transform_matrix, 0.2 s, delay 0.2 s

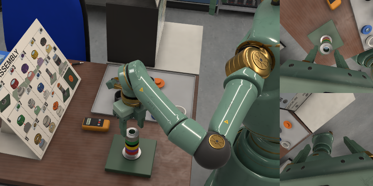R 380 -158 263, 0 0 -100, 0 -100 0, 110. L 355 485 141, 0 0 -100, -35 -94 0, 54. Base. Camera -87 1172 1032, 39 -63 -67, -84 -54 3
right matrix: 1.000 0.001 -0.002 0.380 0.001 -1.000 -0.001 -0.158 -0.002 0.001 -1.000 0.263; gripper: 0.110
left matrix: 0.938 -0.346 0.001 0.355 -0.346 -0.938 0.001 0.485 0.001 -0.001 -1.000 0.141; gripper: 0.054
base: 0.000 0.000 0.000

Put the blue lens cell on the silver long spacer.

left matrix: 0.895 -0.446 -0.001 0.362 -0.446 -0.895 -0.001 0.430 -0.001 0.001 -1.000 0.160
